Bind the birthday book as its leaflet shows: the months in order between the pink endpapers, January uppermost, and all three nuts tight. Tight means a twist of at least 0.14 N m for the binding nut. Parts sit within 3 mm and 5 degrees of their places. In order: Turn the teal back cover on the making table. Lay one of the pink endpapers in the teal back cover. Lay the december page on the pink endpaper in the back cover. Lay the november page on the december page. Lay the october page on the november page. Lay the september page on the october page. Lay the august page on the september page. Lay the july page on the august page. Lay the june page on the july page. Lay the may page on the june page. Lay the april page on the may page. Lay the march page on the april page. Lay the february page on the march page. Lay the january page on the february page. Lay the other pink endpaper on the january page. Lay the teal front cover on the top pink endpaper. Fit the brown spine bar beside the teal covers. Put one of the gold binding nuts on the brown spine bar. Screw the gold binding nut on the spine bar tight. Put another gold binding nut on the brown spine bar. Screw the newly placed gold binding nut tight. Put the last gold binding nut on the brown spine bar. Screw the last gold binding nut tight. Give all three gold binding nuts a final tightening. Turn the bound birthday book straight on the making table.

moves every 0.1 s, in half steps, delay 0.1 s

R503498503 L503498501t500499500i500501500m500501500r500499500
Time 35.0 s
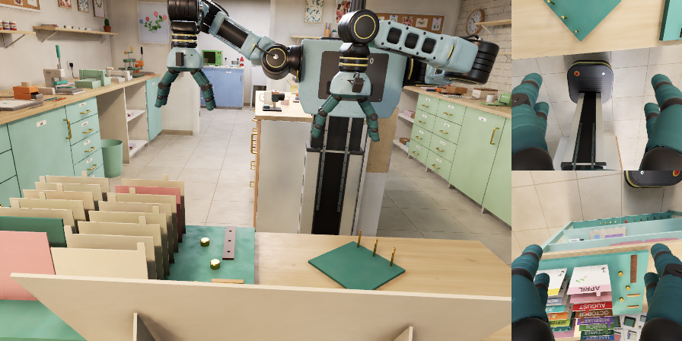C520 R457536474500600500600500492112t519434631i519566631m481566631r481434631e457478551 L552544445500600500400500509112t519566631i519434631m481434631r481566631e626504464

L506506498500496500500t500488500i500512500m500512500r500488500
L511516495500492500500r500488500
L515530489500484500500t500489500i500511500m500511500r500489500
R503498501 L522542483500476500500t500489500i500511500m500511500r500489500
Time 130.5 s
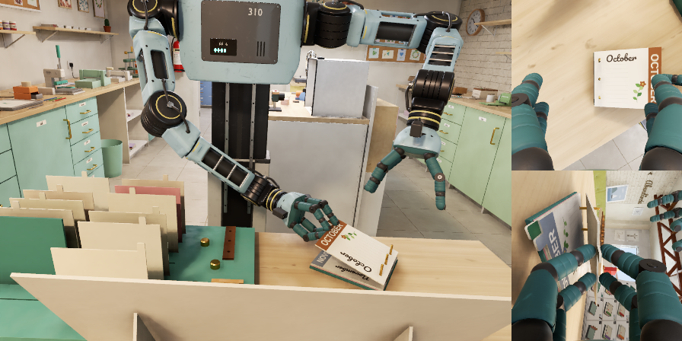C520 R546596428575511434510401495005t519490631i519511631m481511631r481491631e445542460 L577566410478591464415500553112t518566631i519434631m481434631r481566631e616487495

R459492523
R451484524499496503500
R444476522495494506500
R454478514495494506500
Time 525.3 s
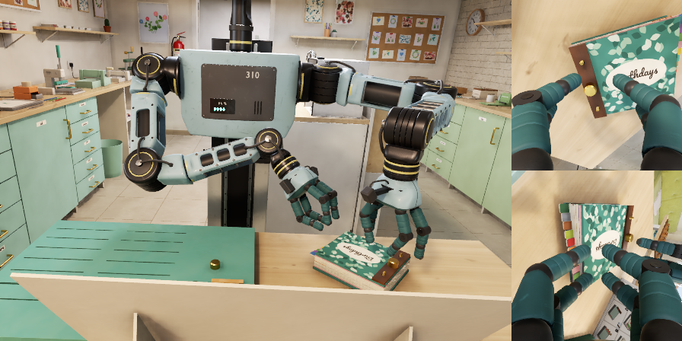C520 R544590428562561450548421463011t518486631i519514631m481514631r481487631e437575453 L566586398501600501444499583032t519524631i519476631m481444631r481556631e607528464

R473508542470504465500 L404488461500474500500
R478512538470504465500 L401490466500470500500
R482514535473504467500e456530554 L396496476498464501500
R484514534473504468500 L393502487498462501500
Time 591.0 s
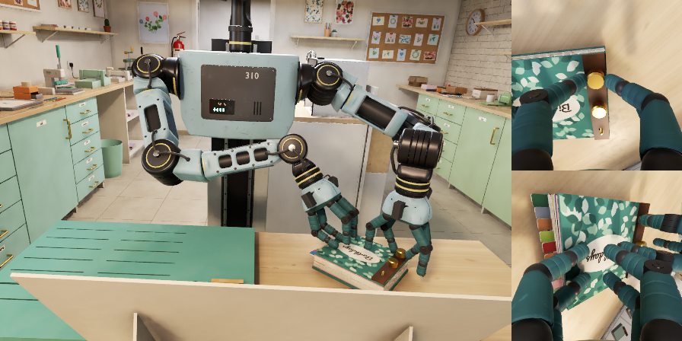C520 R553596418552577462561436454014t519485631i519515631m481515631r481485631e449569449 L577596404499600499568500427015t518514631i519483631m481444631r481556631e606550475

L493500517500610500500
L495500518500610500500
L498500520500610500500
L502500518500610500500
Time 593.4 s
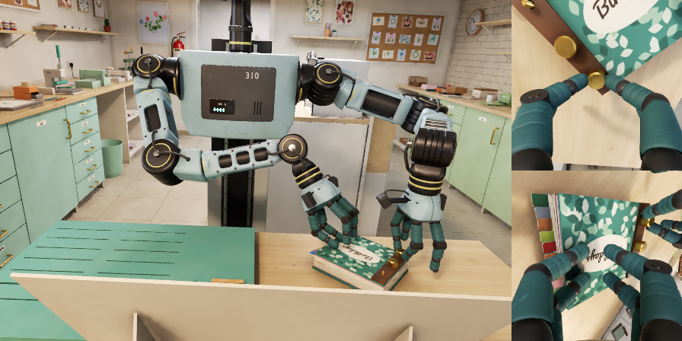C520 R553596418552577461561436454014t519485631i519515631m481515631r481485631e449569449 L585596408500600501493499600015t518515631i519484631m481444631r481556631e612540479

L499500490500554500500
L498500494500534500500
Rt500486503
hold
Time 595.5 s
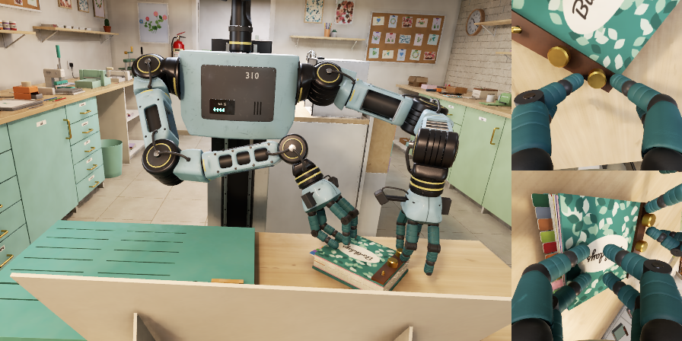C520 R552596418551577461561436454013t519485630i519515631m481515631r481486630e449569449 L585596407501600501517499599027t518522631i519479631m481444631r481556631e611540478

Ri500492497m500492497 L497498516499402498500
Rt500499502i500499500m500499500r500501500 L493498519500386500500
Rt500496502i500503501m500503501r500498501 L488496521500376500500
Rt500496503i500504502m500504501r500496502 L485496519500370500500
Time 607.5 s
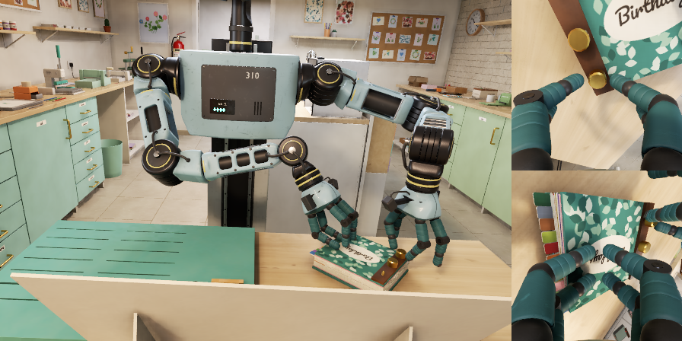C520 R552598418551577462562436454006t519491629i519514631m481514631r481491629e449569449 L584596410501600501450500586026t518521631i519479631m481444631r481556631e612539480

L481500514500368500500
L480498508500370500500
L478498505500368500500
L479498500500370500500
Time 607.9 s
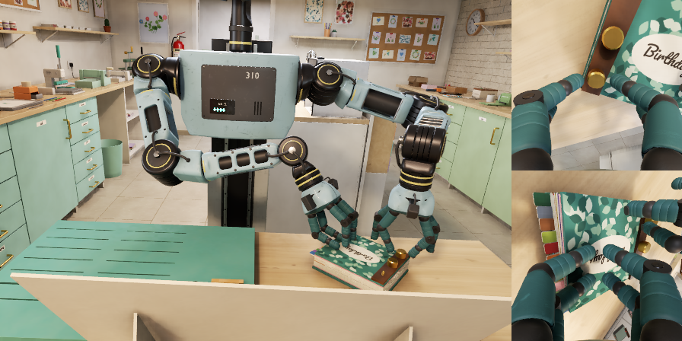C520 R552598418551577462562436454006t519491629i519514631m481514631r481491629e449569449 L582596412500600501407500538026t518521631i519479631m481444631r481556631e612539482

L479498498500368500500
L479498494500368500500
L481496491500368500500
L483498486500370500500
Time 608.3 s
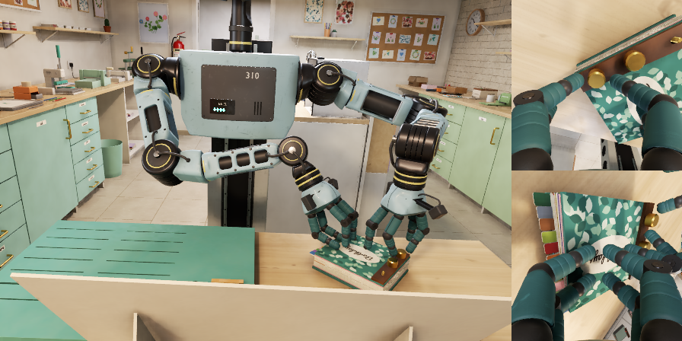C520 R552598418551577462562436454006t519491629i519514631m481514631r481491629e449569449 L579595412499600501407500464026t518521631i519479631m481444631r481556631e612541480

L486498483500370500500
L488500483500370500500
L492500482500368500500
L497500482499368498500
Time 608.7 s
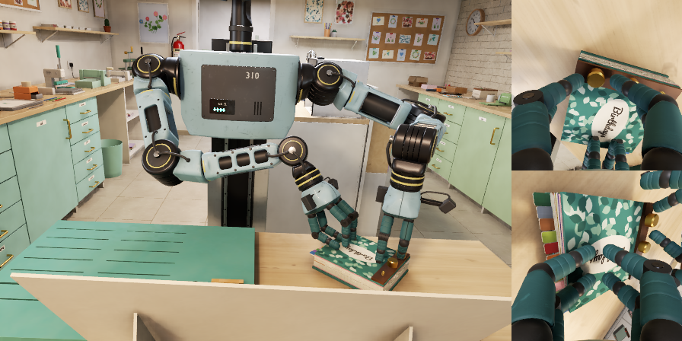C520 R552598418551577462562436454006t519491629i519514631m481514631r481491629e449569449 L576595409499600500456500410026t518521631i519479631m481444631r481556631e610544478

L501500483500368500500e485526486
L505500484499370498500
L507500483500370500500
L510500486500370500500
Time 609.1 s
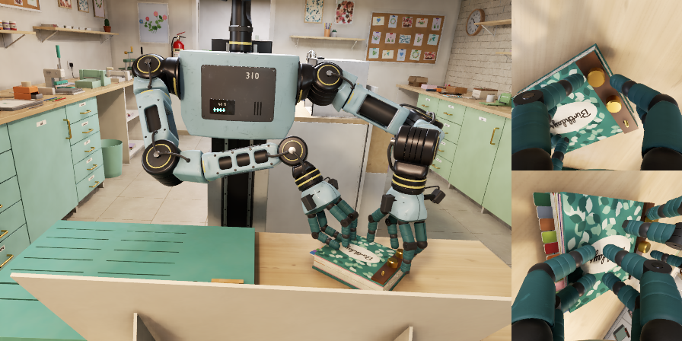C520 R552598418551577462562436454006t519491629i519514631m481514631r481491629e449569449 L576595406499600499530500405026t518521631i519479631m481444631r481556631e607548475

L513500488500368500500
L516500491500368500500
L517500495500368500500
L518500498500370500500
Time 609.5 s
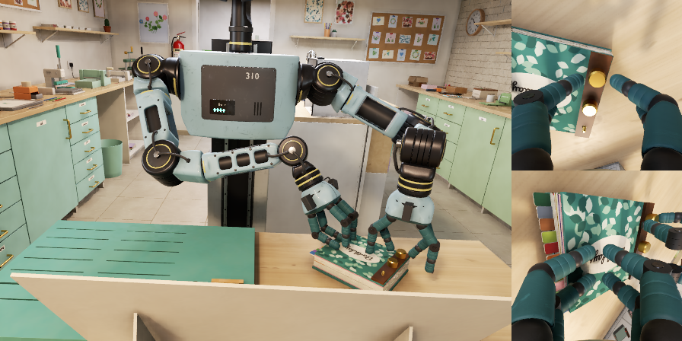C520 R552598418551577462562436454006t519491629i519514631m481514631r481491629e449569449 L579596403500600499591500459026t518521631i519479631m481444631r481556631e606551474

L520500502500372500500
L518500505499382498500e494516506
L514502506502396499500
L509502508500416500500
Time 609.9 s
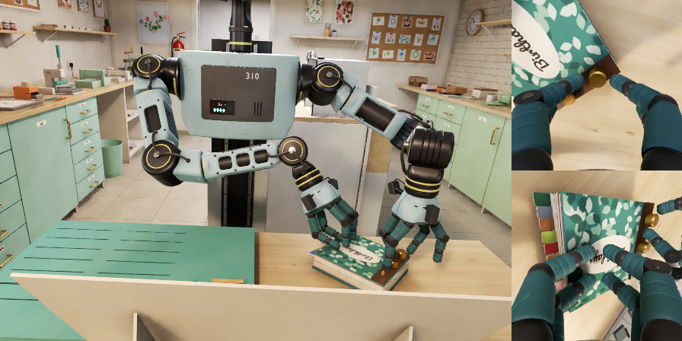C520 R552598418551577462562436454006t519491629i519514631m481514631r481491629e449569449 L582596403500600499597500523026t518521631i519479631m481444631r481556631e605552475

L506500506500434500500
L504498505499458498500
hold
hold
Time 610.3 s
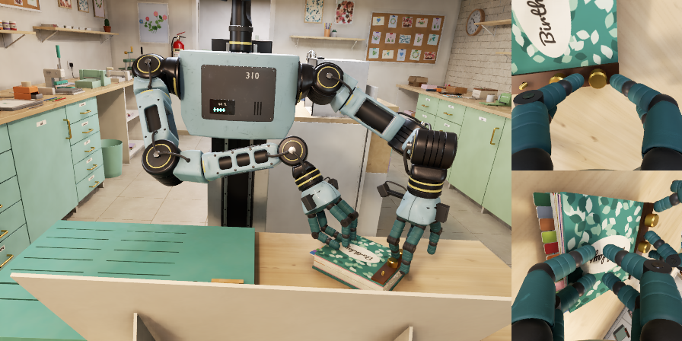C520 R552598418551577462562436454006t519491629i519514631m481514631r481491629e449569449 L584596404501600499574500567026t518521631i519479631m481444631r481556631e605554476

hold
hold
Lt500495500i500503500
hold
Lt500495500
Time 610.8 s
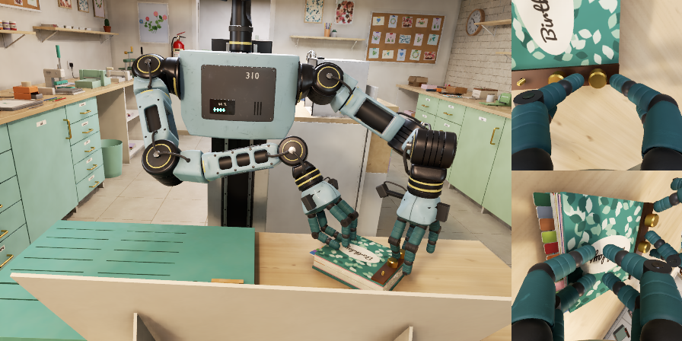C520 R552598418551577462562436454006t519491629i519514631m481514631r481491629e449569449 L584596404501600500572499570025t518520631i519479631m481444631r481556631e605554476

Lt500496500i500503500
Lt500496501i500503500
Lt501496501
Lt501495500
Lt501494499i500503500
Lt500494497
Lt499496497
Lt499498498i500503500
Lt499498498i500504500
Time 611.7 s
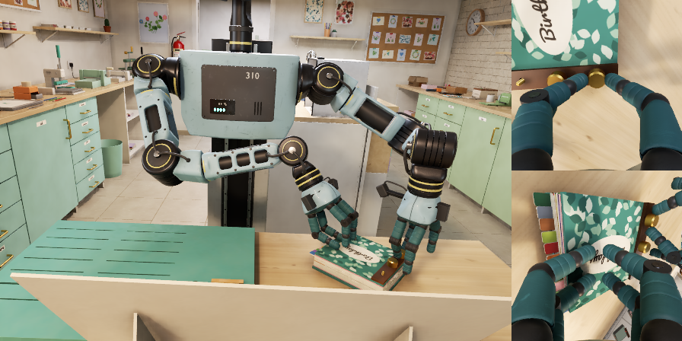C520 R552598418551577462562436454006t519491629i519514631m481514631r481491629e449569449 L584596404501600500572499569017t518516631i519484632m481444631r481556631e605554476

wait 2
L496500499500514500500
L495500497500530500500
L492500496500550500500
L491500497500564500500
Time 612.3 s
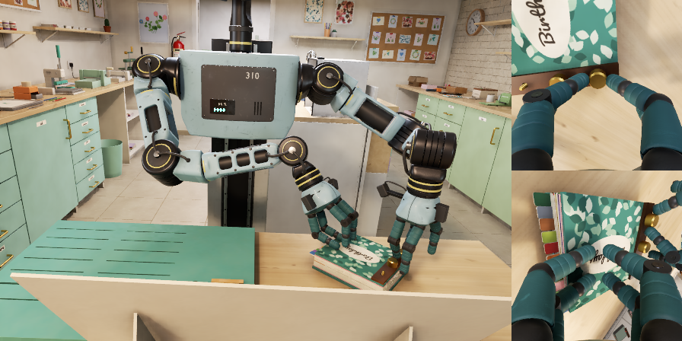C520 R552598418551577462562436454006t519491629i519514631m481514631r481491629e449569449 L583596404501600499578500562017t518517631i519484632m481444631r481556631e605554476

L486500496500582500500
L484498497500596500500
L482498497500604500500
L481498500500608500500
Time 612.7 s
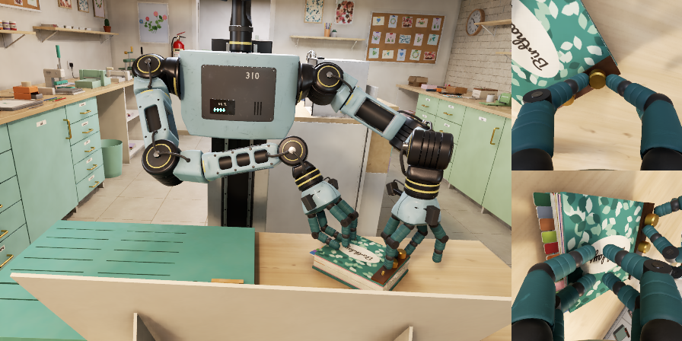C520 R552598418551577462562436454006t519491629i519514631m481514631r481491629e449569449 L581596403501600499598499519016t518517631i519484632m481444631r481556631e605553475

L480498504500608500500
L482498508500608500500
L482498510500608500500
L485500511500610500500
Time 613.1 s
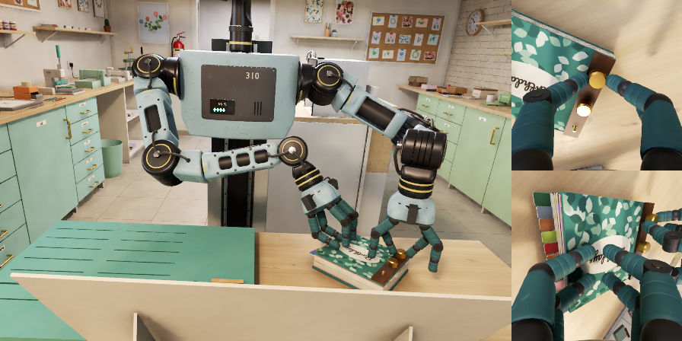C520 R552598418551577462562436454006t519491629i519514631m481514631r481491629e449569449 L579596403500600499591499459016t518517631i519484632m481444631r481556631e606551474

L485500513500610500500
L488498514500610500500
L490498516500608500500
L493498519500608500500
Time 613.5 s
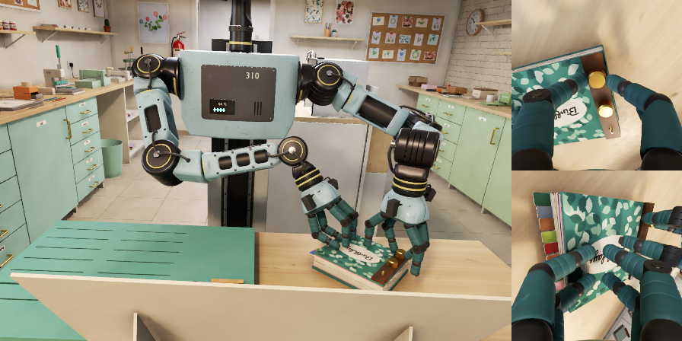C520 R552598418551577462562436454006t519491629i519514631m481514631r481491629e449569449 L576596405500600499549499413016t518516630i519484632m481444631r481556631e607549475

L496498520500610500500
L500498519500610500500
L502498518500610500500
L505498517500608500500
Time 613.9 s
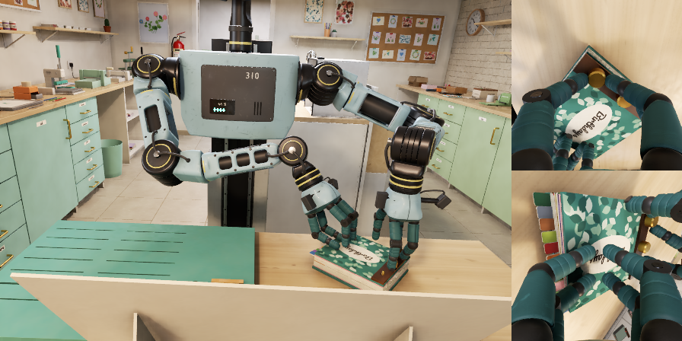C520 R552598418551577462562436454006t519491629i519514631m481514631r481491629e449569449 L576596408499600499488499401016t518516630i519484632m481444631r481556631e609546477

L505500515500608500500
L507498515502608499500
L510498513502610499500
L512498513500610500500t501499501i500500499
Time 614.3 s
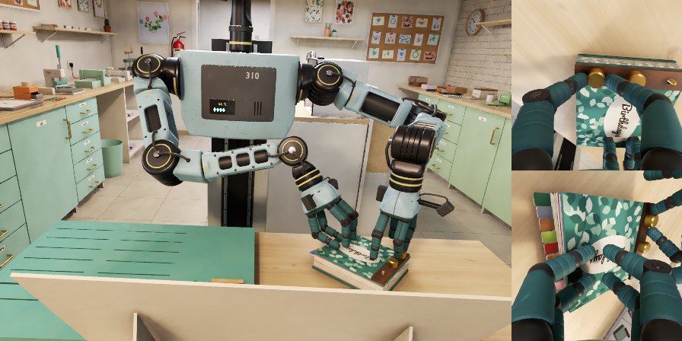C520 R552598418551577462562436454006t519491629i519514631m481514631r481491629e449569449 L577596411499600500432500426016t518516630i519483633m481444631r481556631e611543479

L514500510500610500500i500499499
L515500508500610500500t501497501i500499499
L516500503500610500500t501497501i500501499
L517500501500608500500i500503498
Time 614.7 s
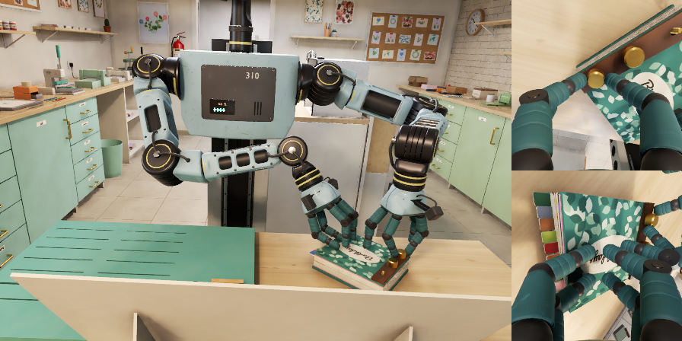C520 R552598418551577462562436454006t519491629i519514631m481514631r481491629e449569449 L579596412500600501402500481018t519515632i519482632m481444631r481556631e612540481

L516498499500608500500t499497499i500506498
L516498497500608500500t498498498i500506498
L515498495500610500500t497501498
L512498492500610500500t498502498i500505499
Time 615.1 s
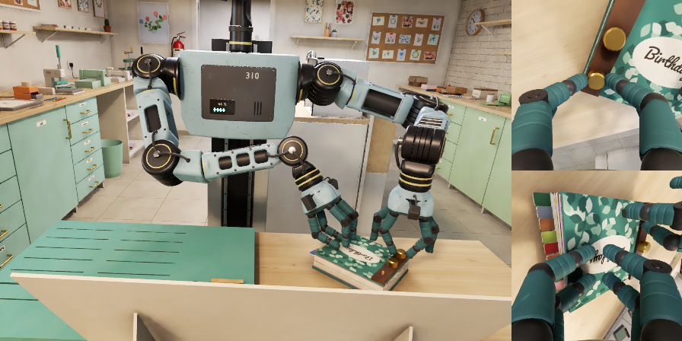C520 R552598418551577462562436454006t519491629i519514631m481514631r481491629e449569449 L582596412500600501409500542016t518516632i519483631m481444631r481556631e613539482

L512498490500610500500
L508500487500610500500t501499498i500504500
L506500486500610500500t502497499
L504500486500608500500t503495500
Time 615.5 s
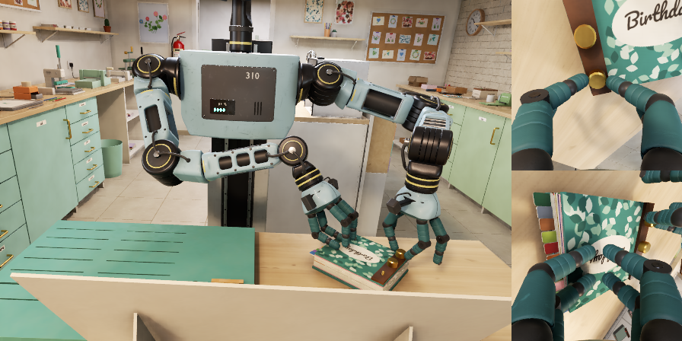C520 R552598418551577462562436454006t519491629i519514631m481514631r481491629e449569449 L584596410500600501451499587017t518517630i519484631m481444631r481556631e612539481

L502498487500598500500t503496501
L500498487500586500500t502496501i500505498
L499500490500570500500t500496501
L498500492497556499500t498496500
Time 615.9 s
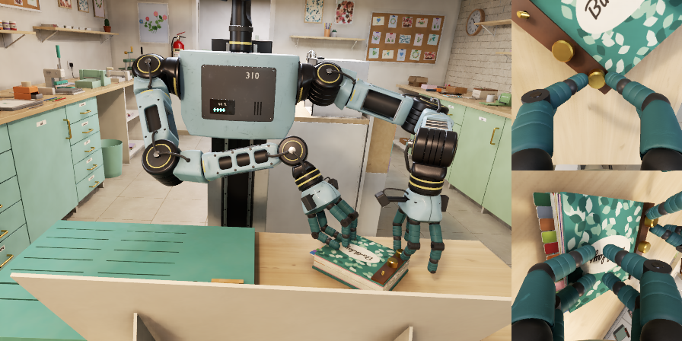C520 R552598418551577462562436454006t519491629i519514631m481514631r481491629e449569449 L585596408500600501504499600016t521516632i519484632m481444631r481556631e612540479

L499500496497536499500t497495499
hold
hold
L500500500500500500500
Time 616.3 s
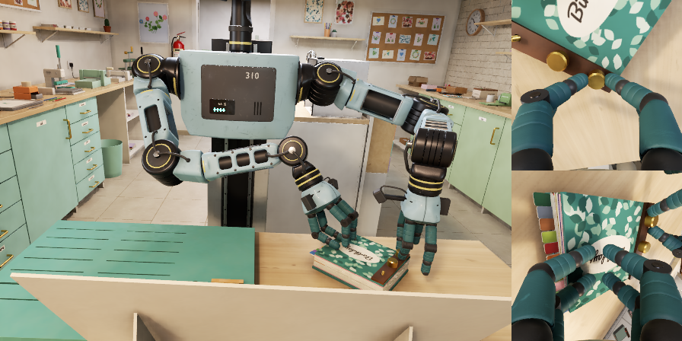C520 R552598418551577462562436454006t519491629i519514631m481514631r481491629e449569449 L585596407501600500525500597016t518516632i519483632m481444631r481556631e611540478

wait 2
Lt500504499i500497499
hold
Lt500504498
Lt500505499i500496500
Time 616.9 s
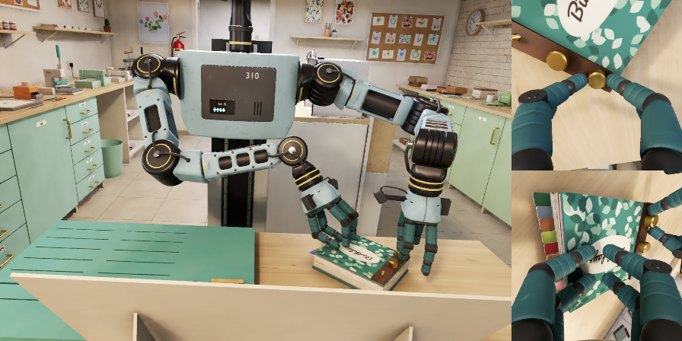C520 R552598418551577462562436454006t519491629i519514631m481514631r481491629e449569449 L585596407501600500524500597020t518518632i519482631m481444631r481556631e611540478

Lt500504500i500496500
Lt500502500
Lt500499500
hold
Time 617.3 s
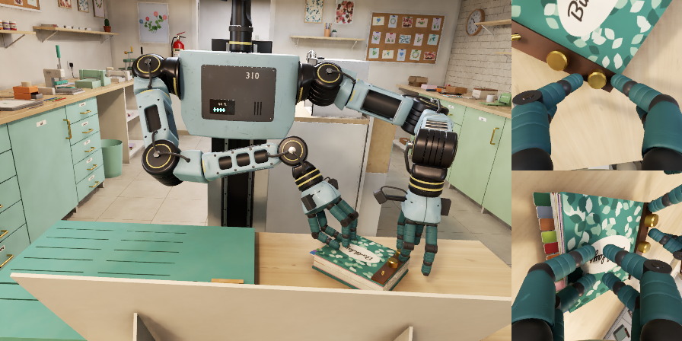C520 R552598418551577462562436454006t519491629i519514631m481514631r481491629e449569449 L585596407501600500524500597028t518522631i519477631m481444631r481556631e611540478

hold
L499498503500488500500
L500498506500474500500
L499498509500460500500
L499498511500450500500
L497498511500444500500
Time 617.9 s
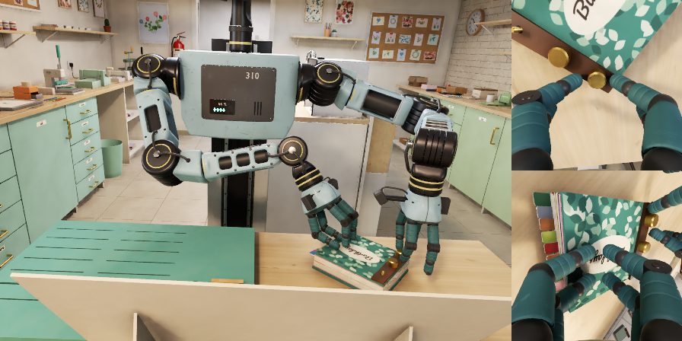C520 R552598418551577462562436454006t519491629i519514631m481514631r481491629e449569449 L585596407501600500516500599028t518521631i519477631m481444631r481556631e611540479

L495500512500440500500
L495500512500438500500
L495500512500436500500
L495500512500436500500
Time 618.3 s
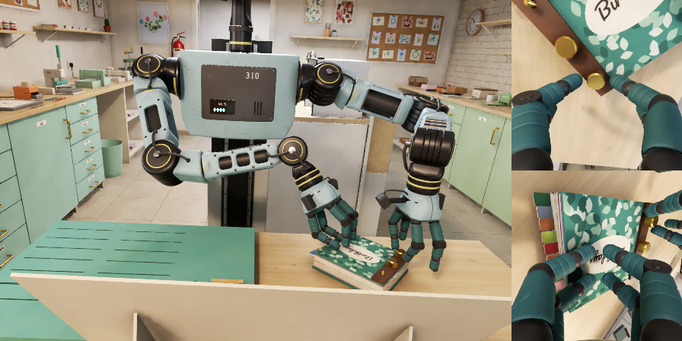C520 R552598418551577462562436454006t519491629i519514631m481514631r481491629e449569449 L585596409501600500479500598028t518521631i519477631m481444631r481556631e612539480

L495500512500438500500
L493500511500438500500
L493500511500438500500
L490500509500436500500
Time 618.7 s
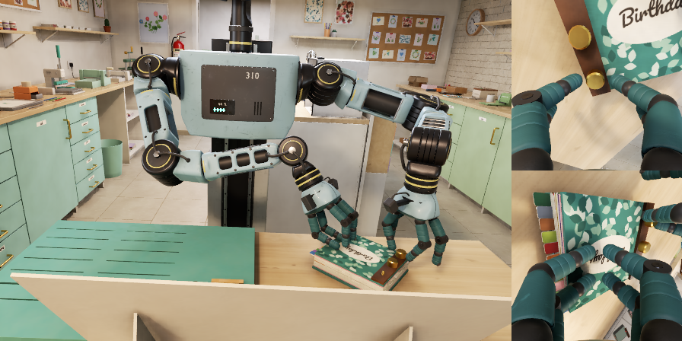C520 R552598418551577462562436454006t519491629i519514631m481514631r481491629e449569449 L584596411500600501446500584028t518521631i519477631m481444631r481556631e612538481

L490500507500438500500
L489500505500440500500
L491500505500446500500
L493498504500454500500
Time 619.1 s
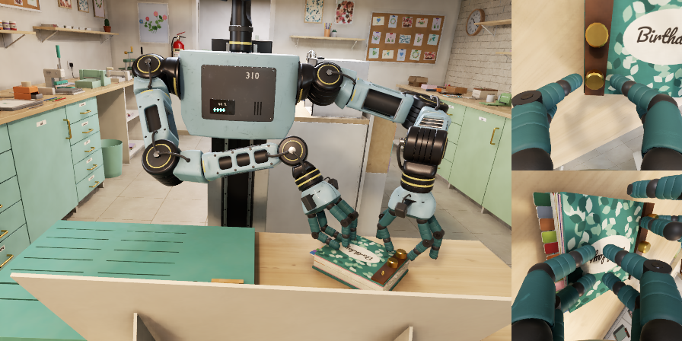C520 R552598418551577462562436454006t519491629i519514631m481514631r481491629e449569449 L582597412500600501420500560028t518521631i519477631m481444631r481556631e613538482

L493498504500462500500
L494498502500476500500
hold
hold
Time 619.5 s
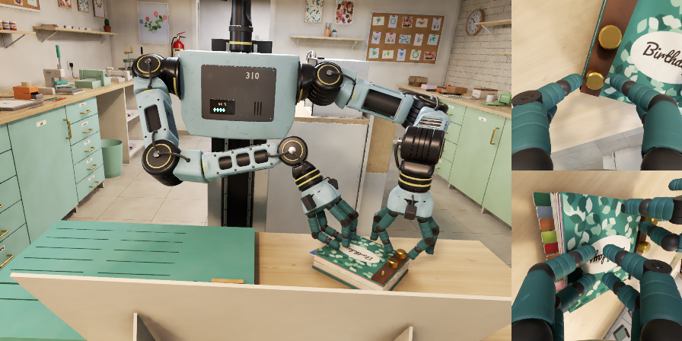C520 R552598418551577462562436454006t519491629i519514631m481514631r481491629e449569449 L581596412500600501408500539028t518521631i519477631m481444631r481556631e613539482

hold
hold
Lt500488500i500506501
hold
Li500506501
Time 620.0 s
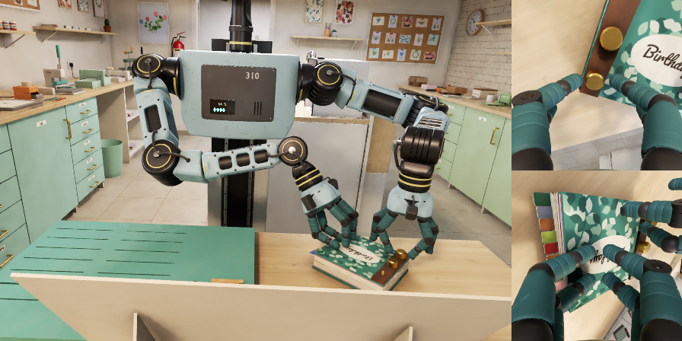C520 R552598418551577462562436454006t519491629i519514631m481514631r481491629e449569449 L581596412500600501407500538024t518519631i519478631m481444631r481556631e612539482

Lt501493499i500506501
Lt501490498i500506501
Lt501488497i500506501
Lt500486496i500508500
